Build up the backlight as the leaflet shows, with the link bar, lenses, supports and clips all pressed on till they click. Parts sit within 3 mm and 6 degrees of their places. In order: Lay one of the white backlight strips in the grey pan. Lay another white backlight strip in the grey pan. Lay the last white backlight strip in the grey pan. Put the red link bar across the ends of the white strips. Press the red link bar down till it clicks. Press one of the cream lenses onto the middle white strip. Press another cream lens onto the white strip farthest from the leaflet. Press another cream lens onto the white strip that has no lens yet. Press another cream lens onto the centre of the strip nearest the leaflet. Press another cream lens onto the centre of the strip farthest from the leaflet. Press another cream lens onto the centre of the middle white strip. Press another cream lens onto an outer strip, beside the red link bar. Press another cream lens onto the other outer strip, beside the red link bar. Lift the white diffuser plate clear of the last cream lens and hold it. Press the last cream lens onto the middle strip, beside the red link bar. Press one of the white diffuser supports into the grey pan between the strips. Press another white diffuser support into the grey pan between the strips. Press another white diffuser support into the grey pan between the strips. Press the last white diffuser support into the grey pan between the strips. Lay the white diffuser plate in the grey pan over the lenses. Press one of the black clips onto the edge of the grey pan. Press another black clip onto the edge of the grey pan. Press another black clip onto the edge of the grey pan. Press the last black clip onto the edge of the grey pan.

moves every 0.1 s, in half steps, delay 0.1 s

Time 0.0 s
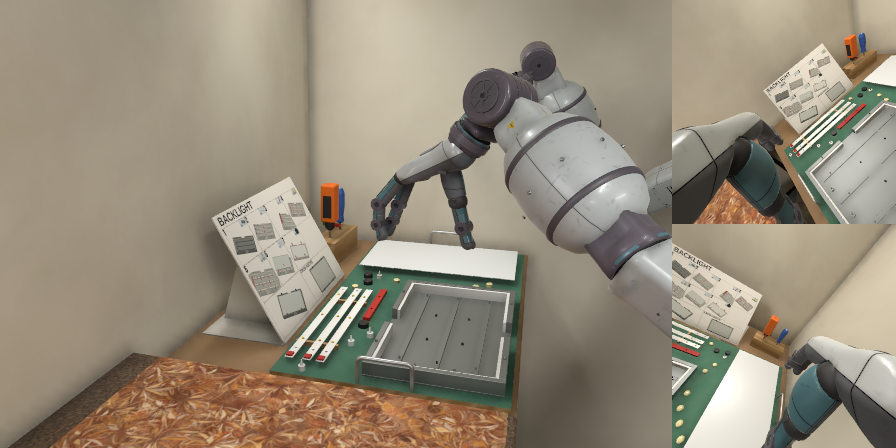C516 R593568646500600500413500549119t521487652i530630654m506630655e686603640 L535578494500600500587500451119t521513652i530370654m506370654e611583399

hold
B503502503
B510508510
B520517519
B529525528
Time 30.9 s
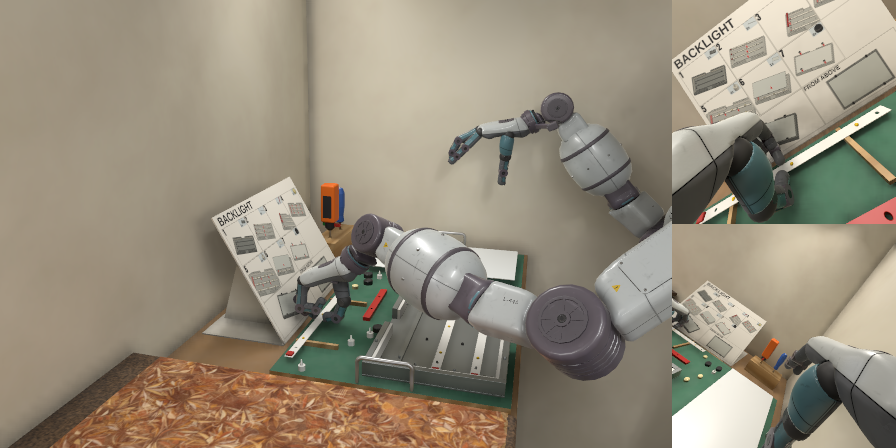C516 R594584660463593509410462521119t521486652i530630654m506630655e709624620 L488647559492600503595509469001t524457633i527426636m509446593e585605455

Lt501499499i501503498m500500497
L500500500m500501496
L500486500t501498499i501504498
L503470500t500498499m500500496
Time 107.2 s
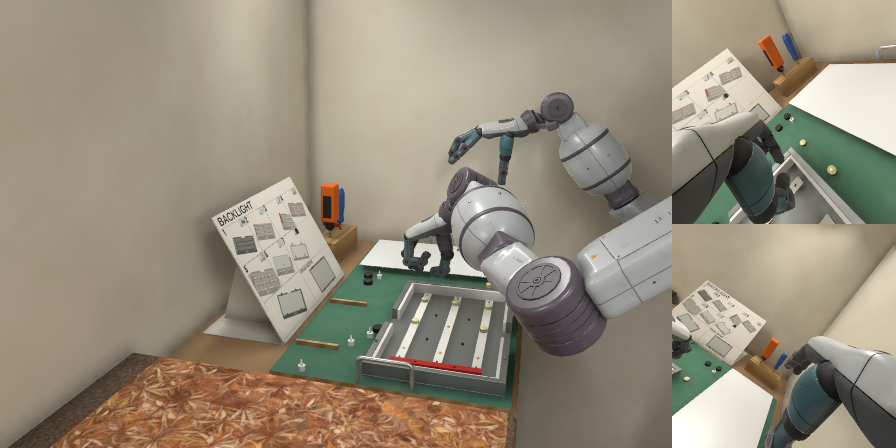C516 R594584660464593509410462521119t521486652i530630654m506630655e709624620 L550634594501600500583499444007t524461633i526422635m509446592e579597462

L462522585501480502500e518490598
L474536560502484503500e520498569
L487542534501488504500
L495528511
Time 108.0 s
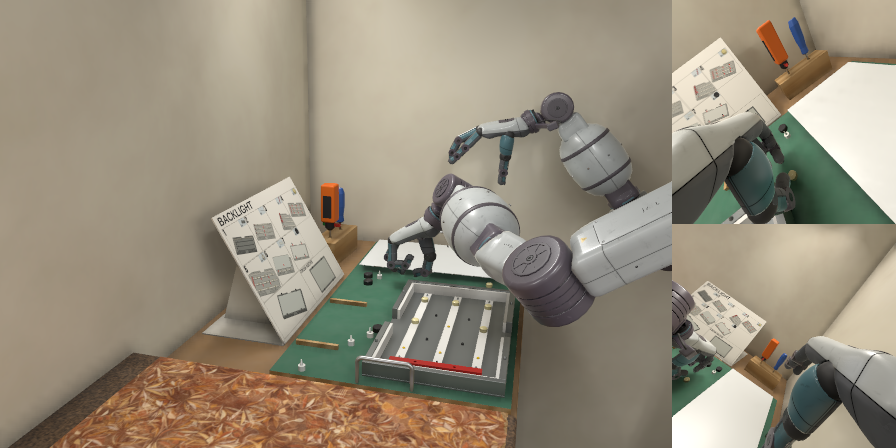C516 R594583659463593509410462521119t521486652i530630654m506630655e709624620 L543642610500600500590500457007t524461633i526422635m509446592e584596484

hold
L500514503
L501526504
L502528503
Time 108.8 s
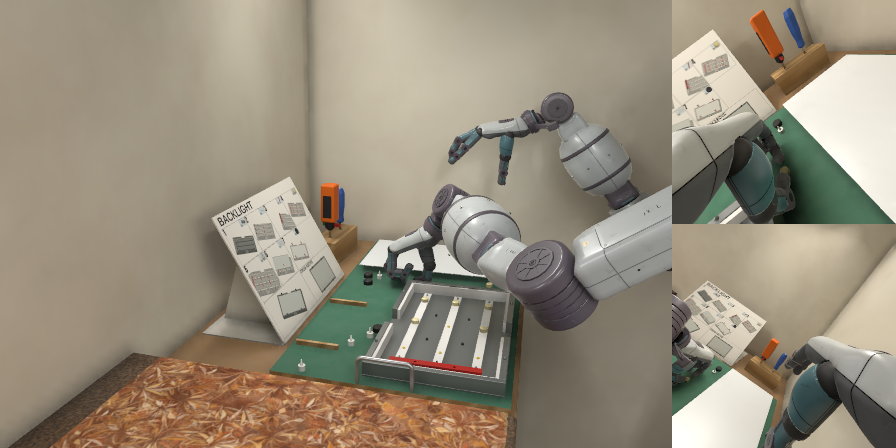C516 R594584660463593509410462521119t521486652i530630654m506630655e709624620 L543648611500600500590500457007t524461633i526422635m509446592e586598485

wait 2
Lt500497500i500503500
Lt500496500i500505500
Lt500496500
Lt500497500i500505500
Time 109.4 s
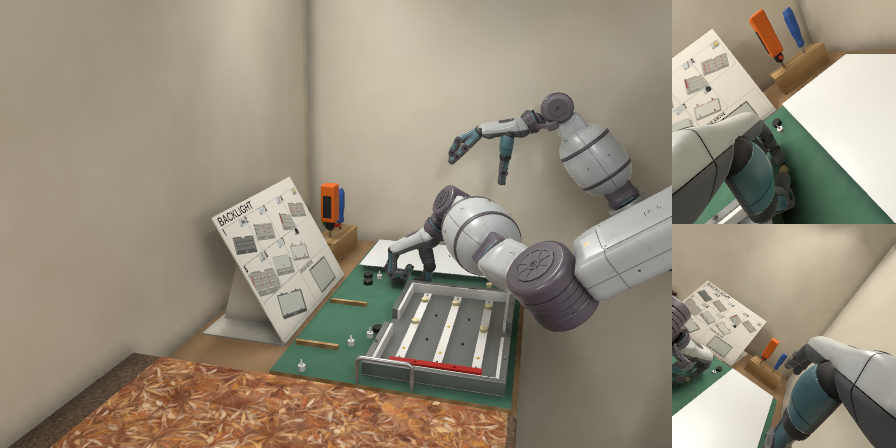C516 R594584660463593509410462521119t521486652i530630654m506630655e709624620 L543649611500600500590500457003t524459633i526424635m509446592e586598485

Lt500497500i500505500
Lt500502500i500501500
L500502500t500499499i500501499
Lt501498498i501502498m500500497
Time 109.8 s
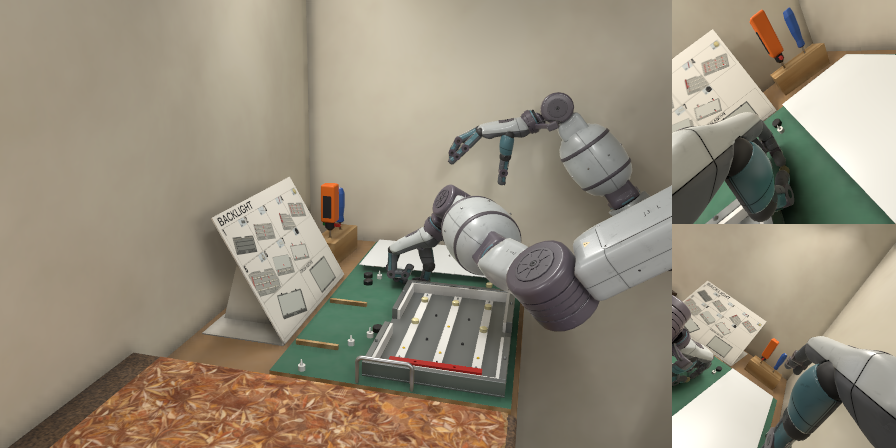C516 R594584660463593509410462521119t521486652i530630654m506630655e709624620 L543648611500600500590500457000t524458634i527428636m509446592e586598485

L500498500m500501496
L500492500t501496499i501503499
L500478500m500500496
L500458500t500495498i500504498m500500496
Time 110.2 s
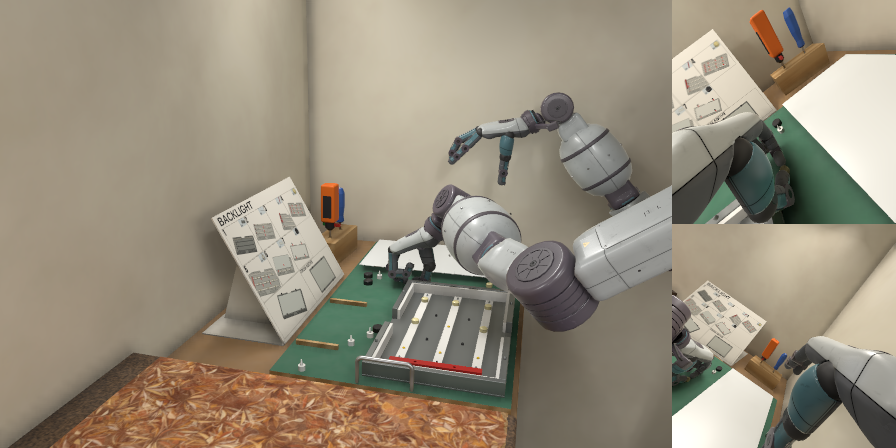C516 R594584660463593509410462521119t521486652i530630654m506630655e709624620 L543648611500600500590500457000t524458633i527428635m509447589e586598485

L501446487500504500500i500505498m500500496e478482483
L507444465500512500500t501494497m500500496e471484455
L511458436500518500500e473494424
L515472414500524497500i501506497m500499497e477502398
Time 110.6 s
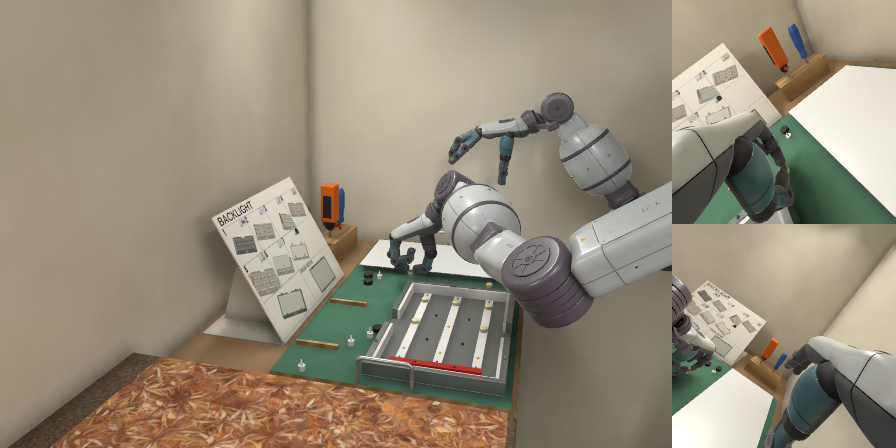C516 R594584660463593509410462521119t521486652i530630654m506630655e709624620 L544638608499600500588500453000t524457633i527428635m509447584e582595480

L517488400500528497500e481504383
L521500397499530498500m500499498e487504377
L522502399499530498500e491498379
L520500400499532498500m500499498
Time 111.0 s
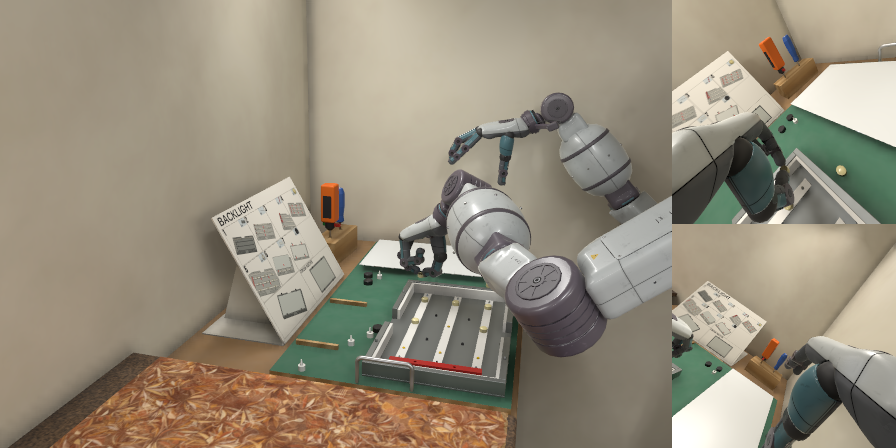C516 R594584659463593509410462521119t521486652i530630654m506630655e709624620 L548634588499600500578501437000t524457633i527428636m509446581e578596457

L519502399499532496500
L518502397499530496500
L518506397500528497500
L519510399499528498500e513472386
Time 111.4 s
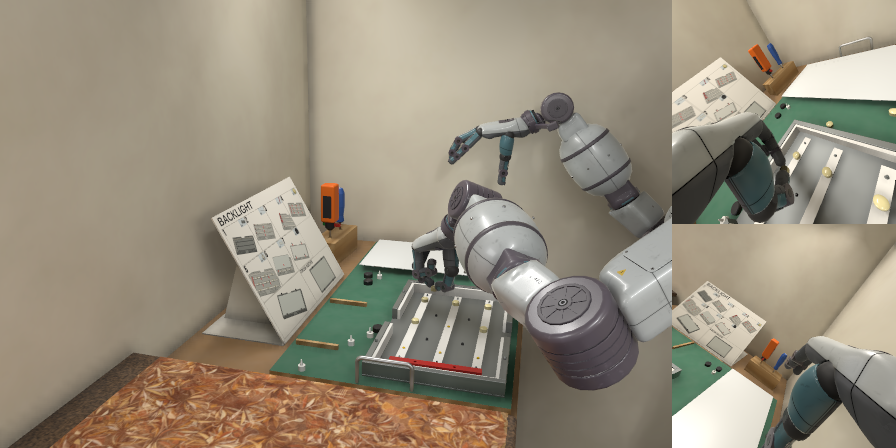C516 R594584660463593509410462521119t521486652i530630654m506630655e709624620 L552634567499600500562501421001t524457633i527428636m509445579e578594432

L518520414499524498500e514474405
L512528440500518497500
L509530467499510496500
L501514487t500495498i501505498
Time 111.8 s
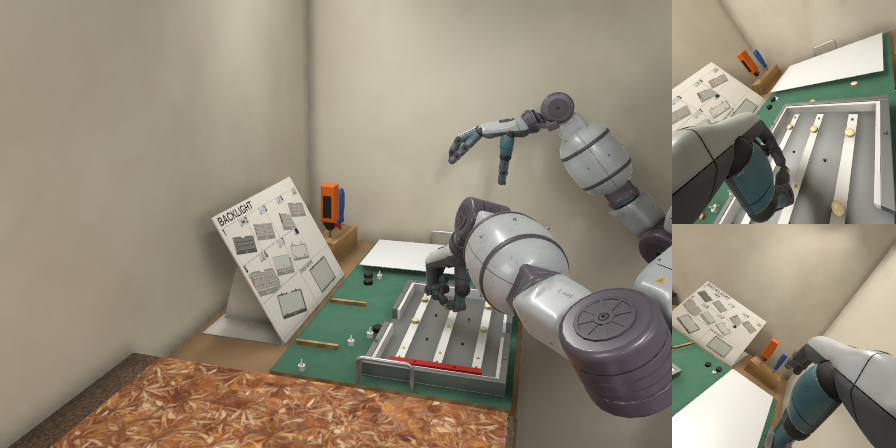C516 R594584659463593509410462521119t521486652i530630654m506630655e709624620 L556638549499600501547501412001t524457633i527428636m509445579e582590412

Lt500497499i501504499
Lt500498499i501503499m500500502
Lm500500503
L502508499i500503498m500501504
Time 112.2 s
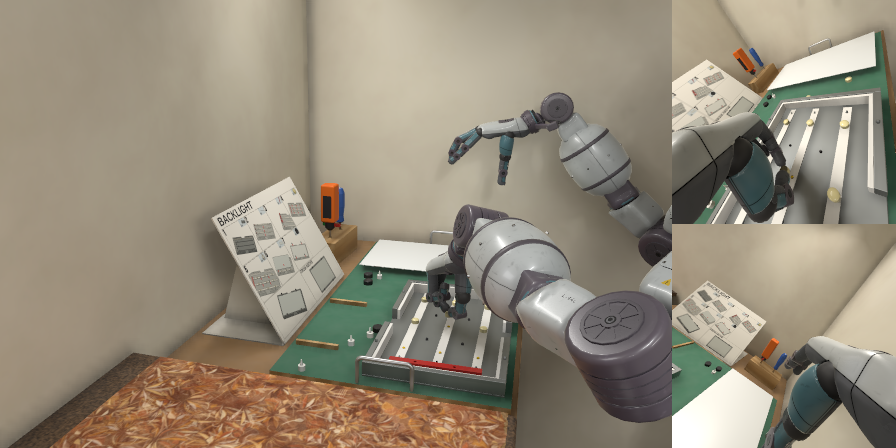C516 R594584660463593509410462521119t521486652i530630654m506630655e709624620 L556640548500600500546500411001t524457633i527428636m509445579e582590410

L499520498
L499526498
L500522500
L500518500
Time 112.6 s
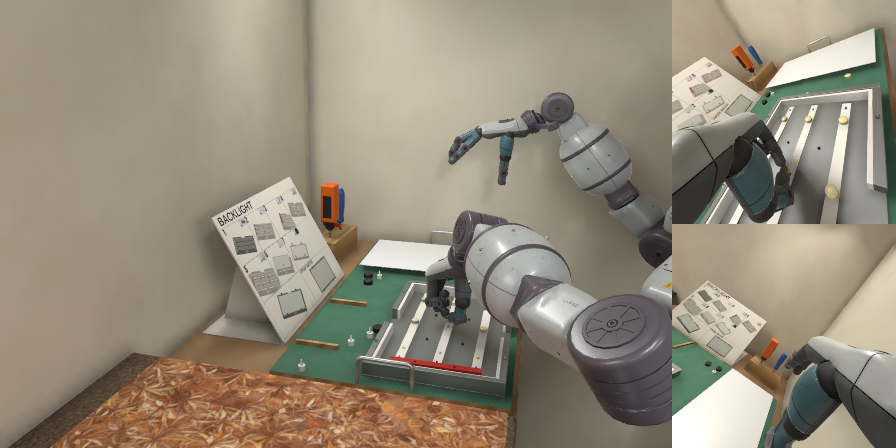C516 R594584660463593509410462521119t521486652i530630654m506630655e709624620 L556643547501600500546500411000t524458634i527428635m509446583e583591410

L498514501
L500512500
L500514500
L500516500t500496499
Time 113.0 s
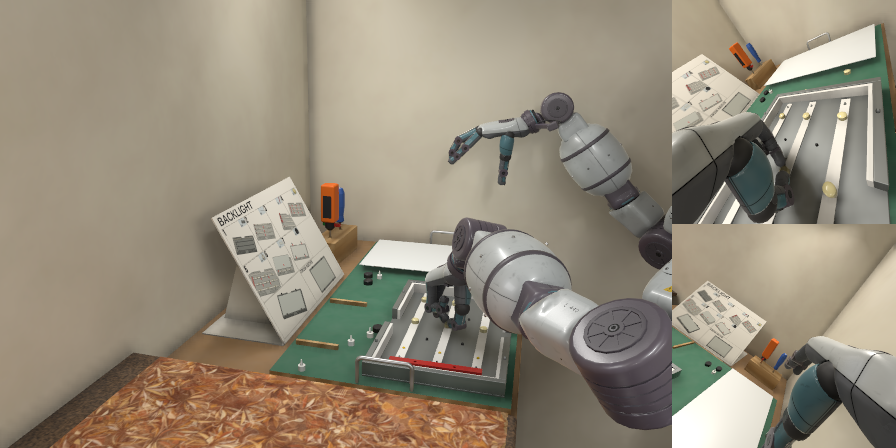C516 R594584660463593509410462521119t521486652i530630654m506630655e709624620 L556646547500600500546500411001t524458633i527428635m509446583e584592410

Lt501496499
L502512499t501495499i501503499m500499499
L500506500i501504499m500499497
L500502500t501494499
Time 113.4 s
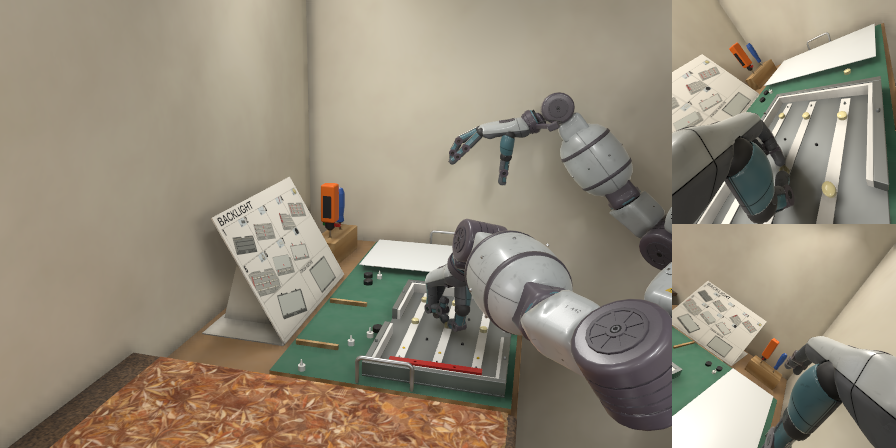C516 R594584659463593509410462521119t521486652i530630654m506630655e709624620 L556646547500600500546500411001t524458633i527428634m509445583e584592410

Lt501494498i501505498m500500497
hold
hold
Li500505498
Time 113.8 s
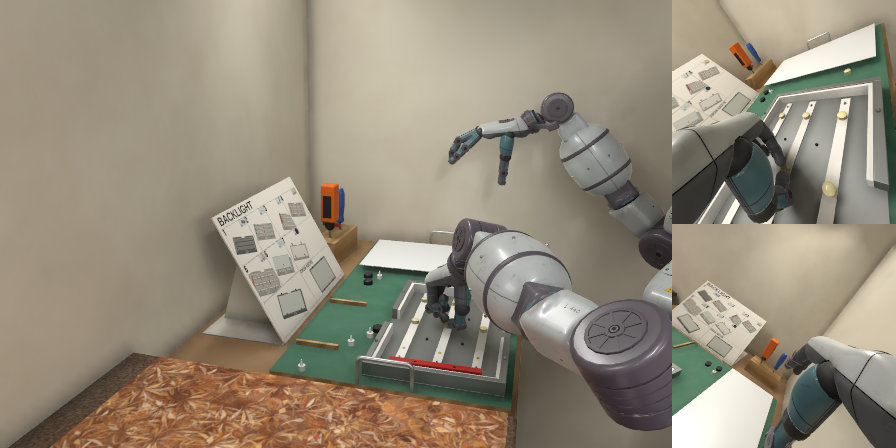C516 R594584660463593509410462521119t521486652i530630654m506630655e709624620 L556646547500600500546500411001t524458633i528428635m509445579e584592410

Lt500497499i500503499
Lt501500500i501500500
Lt500501500i500499500
hold
Lt500502500i500498500
